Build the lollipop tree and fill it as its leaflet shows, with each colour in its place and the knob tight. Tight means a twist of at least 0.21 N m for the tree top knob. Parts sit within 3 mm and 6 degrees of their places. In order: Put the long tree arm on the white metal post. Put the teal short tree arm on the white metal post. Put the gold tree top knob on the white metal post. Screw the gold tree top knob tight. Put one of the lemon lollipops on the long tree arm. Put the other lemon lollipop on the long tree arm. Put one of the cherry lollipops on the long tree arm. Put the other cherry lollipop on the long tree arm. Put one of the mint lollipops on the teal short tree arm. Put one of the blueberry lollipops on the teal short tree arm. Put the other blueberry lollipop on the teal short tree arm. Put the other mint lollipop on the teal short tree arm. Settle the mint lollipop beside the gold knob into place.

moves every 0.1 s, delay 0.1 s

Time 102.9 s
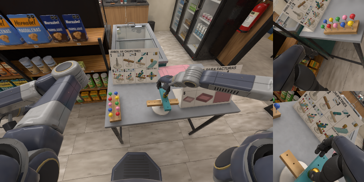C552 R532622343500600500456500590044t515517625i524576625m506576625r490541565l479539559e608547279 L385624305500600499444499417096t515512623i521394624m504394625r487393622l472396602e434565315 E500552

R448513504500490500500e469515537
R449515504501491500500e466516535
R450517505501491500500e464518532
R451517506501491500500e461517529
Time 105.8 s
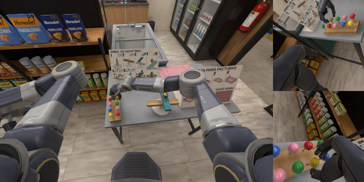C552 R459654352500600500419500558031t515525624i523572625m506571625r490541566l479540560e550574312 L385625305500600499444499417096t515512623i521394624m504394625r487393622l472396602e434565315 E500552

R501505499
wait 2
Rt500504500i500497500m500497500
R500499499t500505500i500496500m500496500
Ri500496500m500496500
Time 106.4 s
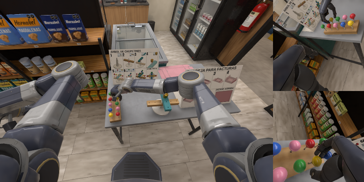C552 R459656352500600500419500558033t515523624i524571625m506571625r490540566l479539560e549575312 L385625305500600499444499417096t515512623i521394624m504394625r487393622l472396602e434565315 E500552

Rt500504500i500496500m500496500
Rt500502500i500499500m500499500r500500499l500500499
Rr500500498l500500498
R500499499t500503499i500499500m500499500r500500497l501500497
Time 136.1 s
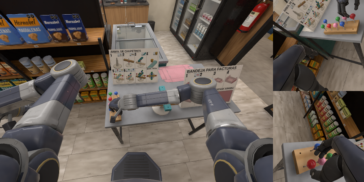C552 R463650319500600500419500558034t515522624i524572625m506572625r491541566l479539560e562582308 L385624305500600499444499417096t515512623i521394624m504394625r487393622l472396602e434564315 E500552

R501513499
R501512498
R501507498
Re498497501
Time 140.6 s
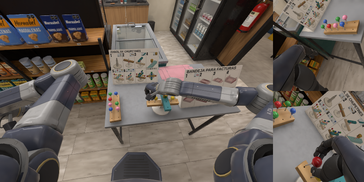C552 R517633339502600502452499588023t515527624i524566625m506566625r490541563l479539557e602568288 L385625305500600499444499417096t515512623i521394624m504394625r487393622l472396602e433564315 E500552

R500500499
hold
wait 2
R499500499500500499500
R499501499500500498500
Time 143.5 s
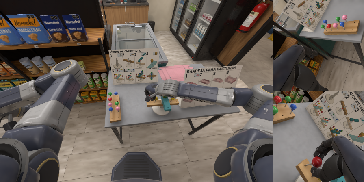C552 R517637339505600502452501588023t515527624i524566625m506566625r490541563l479539557e601570288 L385625305500600499444499417096t515512623i521394624m504394625r487393622l472396602e434564315 E500552

R500506499
R500508499
R500510498
R501507500
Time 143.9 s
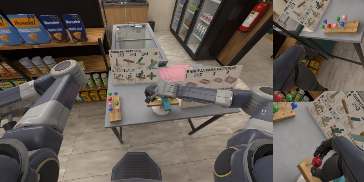C552 R517639339505600502452501588023t515527624i524566625m506566625r490541563l479539557e601572288 L385625305500600499444499417096t515512623i521394624m504394625r487393622l472396602e433564315 E500552

R501503501
R500501501
hold
hold
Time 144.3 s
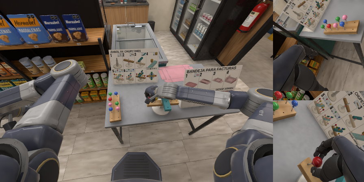C552 R518642339505600502452501588022t515528624i524565625m506565625r490541563l479539557e601573288 L385625305500600499444499417096t515512623i521394624m504394625r487393622l472396602e433564315 E500552

Ri499499501
hold
Rm500499500
Ri500498500
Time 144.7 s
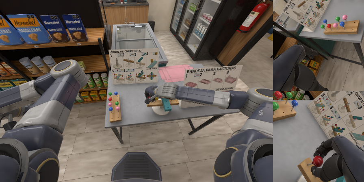C552 R518642340505600502452501588020t515529624i523565626m506565625r490541563l479539557e601573288 L385625305500600499444499417096t515512623i521394624m504394625r487393622l472396602e433564315 E500552

Rt500499500i500501500m500501500
Rt500495500i500505500m500505500r500500502l500500502
Rt500493500i500507499m500507500
Rt500494500
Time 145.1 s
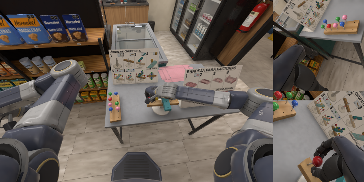C552 R518642339505600502452500588026t515527624i523567626m506567625r490541564l479539558e601573288 L385625305500600499444499417096t515512623i521394624m504394625r487393622l472396602e433564315 E500552

Ri500503500r500500502l500500501
R500498499
R500491499e499492503
R497483500e497487506
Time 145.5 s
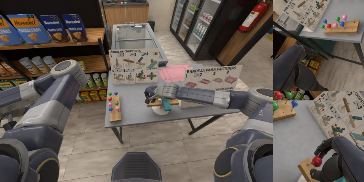C552 R518641339505600502452501588034t515522624i523572625m506571625r490540566l479539559e601573288 L385625305500600499444499417096t515512623i521394624m504394625r487393622l472396602e433564315 E500552

R488478501499498500500e493485511
R477479501499495500500e487488516
R463488503500492501500e476494523
R453499505500491501500e467501527
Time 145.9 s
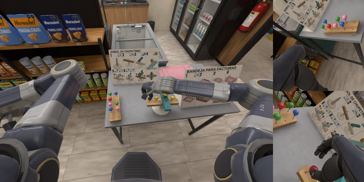C552 R508632341504600502446501584034t515522624i523572625m506571625r490540566l479539559e595567295 L385624305500600499444499417096t515512623i521394624m504394625r487393622l472396602e433564315 E500552

R449505506499491501500e461506527
R449508506499491501500e459508524
R450509505500491501500e460508520
R452509504500491501500e458508517
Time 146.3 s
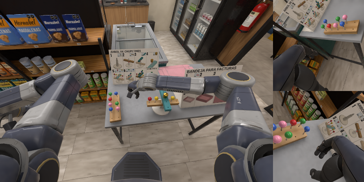C552 R488635344503600500436502577034t515522624i523572625m506571625r490540566l479539559e582569304 L385625305500600499444499417096t515512623i521394624m504394625r487393622l472396602e434564315 E500552

R453509505500492501500e458507514
R454509506500492501500e458506511
R453509506501492502500e457508508
R453509506501492502500e456509505
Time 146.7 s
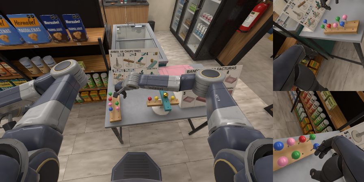C552 R467640347502600500427502568034t515522624i523572625m506571625r490540566l479539559e563572311 L385625305500600499444499417096t515512623i521394624m504394625r487393622l472396602e434564315 E500552

R456510505500492501500e456508502
R462510504500493501500
R473511503500495501500
R484510501501497501500
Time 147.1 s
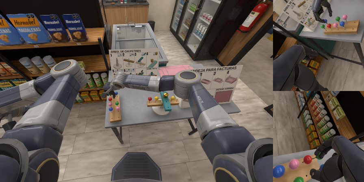C552 R449644349501600499419501559034t515522624i523572625m506571625r490540566l479539559e545575312 L385625305500600499444499417096t515512623i521394624m504394625r487393622l472396602e434564315 E500552

R494505500
hold
R502500500
hold
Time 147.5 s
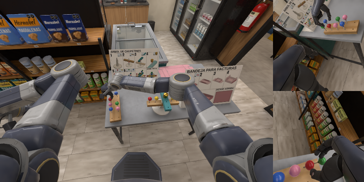C552 R445647350501600500418500558034t515522624i523572625m506571625r490540566l479539559e540577311 L385624305500600499444499417096t515512623i521394624m504394625r487393622l472396602e434564315 E500552

hold
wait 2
R502498499
hold
hold
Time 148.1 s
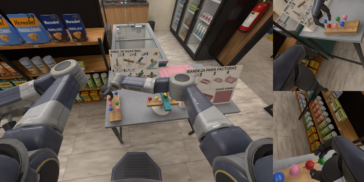C552 R446647350500600500418500558034t515522624i523572625m506571625r490540566l479539559e540577311 L385625305500600499444499417096t515512623i521394624m504394625r487393622l472396602e434564315 E500552

hold
R502505497
R502511495499501501500
R502514496
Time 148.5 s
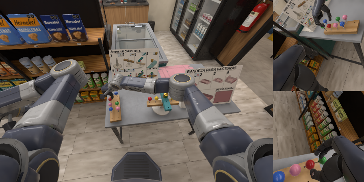C552 R446649349500600500419500558034t515522624i523572625m506571625r490540566l479539559e540579311 L385625305500600499444499417096t515512623i521394624m504394625r487393622l472396602e434564315 E500552

R502514497
R501513498
R501511499e496503498
R501506499
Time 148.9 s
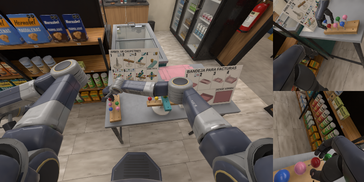C552 R446655349500600499419500559034t515522624i523572625m506571625r490540566l479539559e540582310 L385625305500600499444499417096t515512623i521394624m504394625r487393622l472396602e434564315 E500552

hold
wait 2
Rt500505500i500495500m500496500
hold
Rt500505500i500495500m500496500
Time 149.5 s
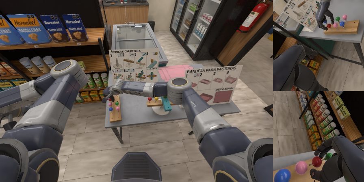C552 R446656349500600499419500558030t515524624i523569625m506569625r490540566l479539559e539582310 L385625305500600499444499417096t515512623i521394624m504394625r487393622l472396602e434564315 E500552

Rt500501500i500499500m500499500
Rt500502500i500499500m500499500r500500498l500500499
Ri500499500r500500497l500500498
Rm500499500
Rt500503500i500498500m500498500l500500498
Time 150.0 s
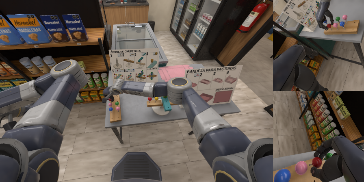C552 R446656349500600499419500558025t515527624i523566626m506567625r490541565l479539558e539582310 L385625305500600499444499417096t515512623i521394624m504394625r487393622l472396602e434564315 E500552

Rt500503499r499500499
Ri500498499
Rt500503499i500498499m500498499
R500500500
hold
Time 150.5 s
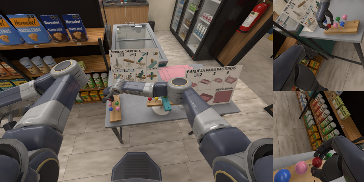C552 R446656349500600499419500558023t515527624i524565625m506566625r490540563l478539557e539582310 L385625305500600499444499417096t515512623i521394624m504394625r487393622l472396602e434564315 E500552

R501499500
R502497500
R502494500
R501490499
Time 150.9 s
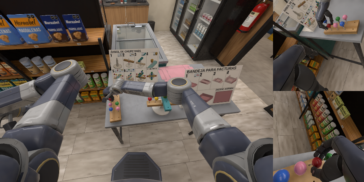C552 R446656350500600499419500558023t515527624i524565625m506566625r490540563l478539557e539582310 L385625305500600499444499417096t515512623i521394624m504394625r487393622l472396602e434564315 E500552

R501487498
R501480498
R501472498
R501468499e503483505
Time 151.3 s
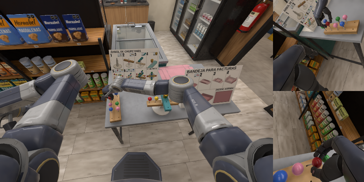C552 R446650349500600499419500558023t515527624i524565625m506566625r490540563l478539557e540579311 L385625305500600499444499417096t515512623i521394624m504394625r487393622l472396602e434564315 E500552

R501467498e503482505
R501470498e501485504
R501477499
R501485500
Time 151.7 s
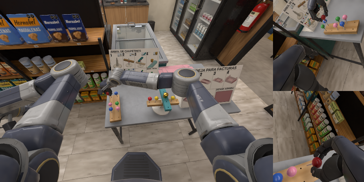C552 R446636349500600500419500558023t515527624i524565625m506566625r490540563l478539557e542572313 L385624305500600499444499417096t515512623i521394624m504394625r487393622l472396602e434564315 E500552

hold
hold
hold
hold
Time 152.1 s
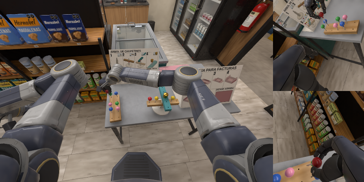C552 R446632349500600499419500558023t515527624i524565625m506566625r490540563l478539557e543570313 L385624305500600499444499417096t515512623i521394624m504394625r487393622l472396602e434564315 E500552

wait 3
R510497498500501500500
R520495497500503500500
R531491497500505500500
R539487497500507500500e533489500
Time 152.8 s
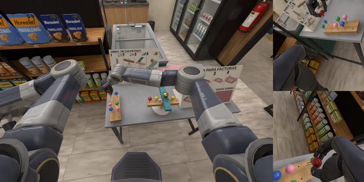C552 R450632349500600499420500560023t515527624i524565625m506566625r490540563l478539557e547570313 L385625305500600499444499417096t515512623i521394624m504394625r487393622l472396602e434564315 E500552

R545485497500508499500e540487497
R549486497499508499500e542489494
R550487497499508499500e542491491
R551486496499508499500e542489488
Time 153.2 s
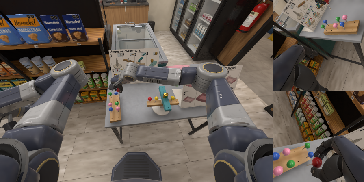C552 R468626348500600499427500569023t515527624i524565625m506566625r490540563l478539557e564565311 L385625305500600499444499417096t515512623i521394624m504394625r487393622l472396602e434564315 E500552

R551485496499508499500e541491485
R551486496499509499500e541490482
R549487496499509499500e538492480
R549488496499508499500e536492478
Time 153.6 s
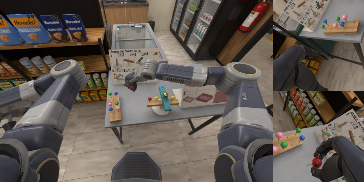C552 R490620346501600499437502578023t515527624i524565625m506566625r490540563l478539557e582561304 L385624305500600499444499417096t515512623i521394624m504394625r487393622l472396602e434564315 E500552

R549489496499508499500e535490475
R550488496499508499500e532492473
R550486497499508499500e532491470
R549486496499509499500e529491469
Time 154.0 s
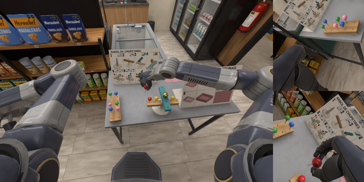C552 R512615345501600497447503585023t515527624i524565625m506566625r490540563l478539557e598557293 L385625305500600499444499417096t515512623i521394624m504394625r487393622l472396602e433564315 E500552

R549486497500509499500e526493468
R549487497500508499500e523492467
R550491498499508499500e520494467
R550496499499508500500e518500467
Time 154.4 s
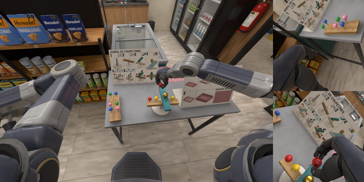C552 R533609344502600497459504591023t515527624i524565625m506566625r490540563l478539557e610553278 L385624305500600499444499417096t515512623i521394624m504394625r487393622l472396602e433564315 E500552

R549506499500506500500e516506467
R546517498500504500500
R541527497
R535533497
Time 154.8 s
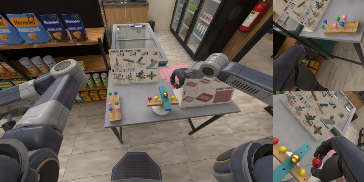C552 R554611343502600496468504594023t515527624i524565625m506566625r490540563l478539557e617555263 L385624305500600499444499417096t515512623i521394624m504394625r487393622l472396602e433564315 E500552

R525537497500500499500e504520485
R515537498e500518494
R507530499e499516498
R503521499e499511500
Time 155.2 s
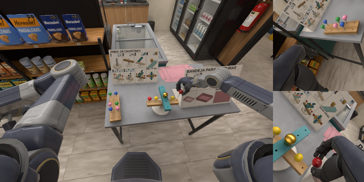C552 R566628342502600496468505595023t515527624i524565625m506566625r490540563l478539557e619565256 L385624305500600499444499417096t515512623i521394624m504394625r487393622l472396602e433564315 E500552

R501510499
hold
hold
hold
hold
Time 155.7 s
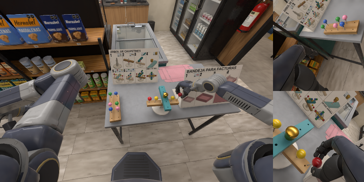C552 R567633342502600496468505595023t515527624i524565625m506566625r490540563l478539557e618568255 L385624305500600499444499417096t515512623i521394624m504394625r487393622l472396602e433564315 E500552

hold
R499498499
hold
R499499499
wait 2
R499500499499500501500
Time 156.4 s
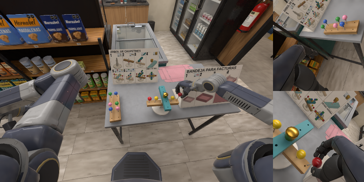C552 R567633342502600496468505595023t515527624i524565625m506566625r490540563l478539557e618568256 L385624305500600499444499417096t515512623i521394624m504394625r487393622l472396602e433564315 E500552

R499500499498500501500
R499500499497500501500
R499500498497500501500
R499502498
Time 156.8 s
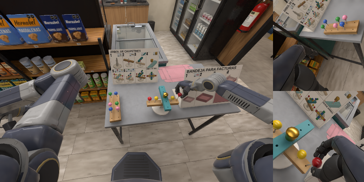C552 R566633342501600493468507594023t515527624i524565625m506566625r490540563l478539557e618568257 L385624305500600499444499417096t515512623i521394624m504394625r487393622l472396602e433564315 E500552

R500502498
hold
R500500499
Rt501504500
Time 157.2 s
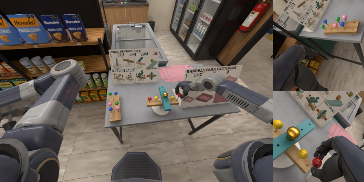C552 R566634342500600492468508594023t515527624i524565625m506566625r490540563l478539557e618568257 L385624305500600499444499417096t515512623i521394624m504394625r487393622l472396602e433564315 E500552

hold
hold
R501500499
R501502500
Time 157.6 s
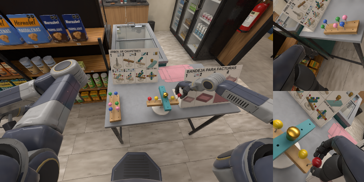C552 R566634342500600492468508594023t516528625i524565625m506566625r490540563l478539557e618568257 L385624305500600499444499417096t515512623i521394624m504394625r487393622l472396602e433564315 E500552

R501503500
R501503500
R501502500
hold
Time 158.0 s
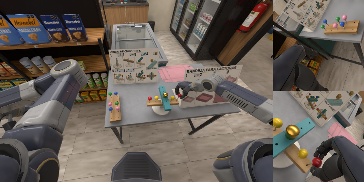C552 R567636342500600491468508594023t516528625i524565625m506566625r490540563l478539557e618569257 L385624305500600499444499417096t515512623i521394624m504394625r487393622l472396602e433564315 E500552

R499500499
hold
hold
hold
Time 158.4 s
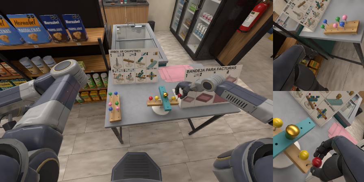C552 R567636342500600491468508594023t516528625i524565625m506566625r490540563l478539557e618569257 L385624305500600499444499417096t515512623i521394624m504394625r487393622l472396602e433564315 E500552

hold
R500500499
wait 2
R499501498t499503499i500499500
R499503498
R499505498
R500506499i500499500m500499500
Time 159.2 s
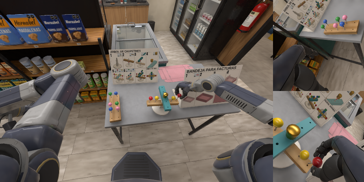C552 R567637342500600491468508594022t515529624i524565625m506566625r490540563l478539557e618570257 L385624305500600499444499417096t515512623i521394624m504394625r487393622l472396602e433564315 E500552

R500508499
R499509499t500499500i500501500r500500502l500500502
R499506500
R500503501
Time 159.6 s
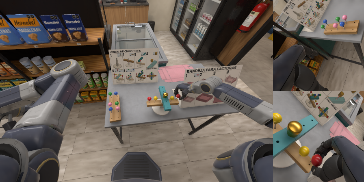C552 R567640342500600491468508594019t515530624i524564625m506565625r490540563l478539557e617572257 L385624305500600499444499417096t515512623i521394624m504394625r487393622l472396602e433564315 E500552

R500501501r500500502l501500501
Rl501500501
hold
hold
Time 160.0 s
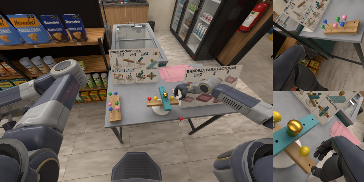C552 R567641343500600491468508594021t515529624i524565625m506565625r490540566l479539559e617572258 L385624305500600499444499417096t515512623i521394624m504394625r487393622l472396602e433564315 E500552

hold
hold
hold
hold
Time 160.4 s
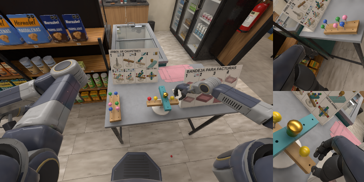C552 R567641343500600492468508594021t515529624i524565625m506565625r490540566l479539559e617572258 L385624305500600499444499417096t515512623i521394624m504394625r487393622l472396602e433564315 E500552

hold
hold
hold
hold
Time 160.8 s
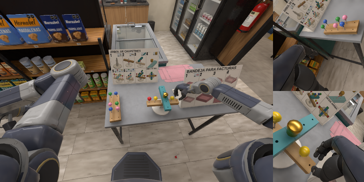C552 R567641343500600492468508594021t515529624i524565625m506565625r490540566l479539559e617572258 L385624305500600499444499417096t515512623i521394624m504394625r487393622l472396602e433564315 E500552

hold
hold
hold
hold
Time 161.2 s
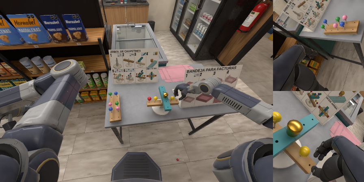C552 R567641343500600492468508594021t515529624i524565625m506565625r490540566l479539559e617572258 L385624305500600499444499417096t515512623i521394624m504394625r487393622l472396602e433564315 E500552

hold
hold
hold
hold
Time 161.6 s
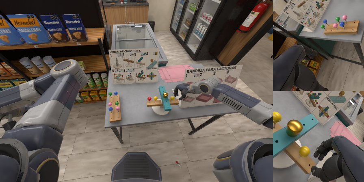C552 R567641343500600492468508594021t515529624i524565625m506565625r490540566l479539559e617572258 L385624305500600499444499417096t515512623i521394624m504394625r487393622l472396602e433564315 E500552

hold
hold
hold
hold
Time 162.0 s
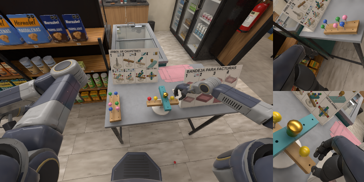C552 R567641343500600492468508594021t515529624i524565625m506565625r490540566l479539559e617572258 L385624305500600499444499417096t515512623i521394624m504394625r487393622l472396602e433564315 E500552

hold
hold
hold
hold
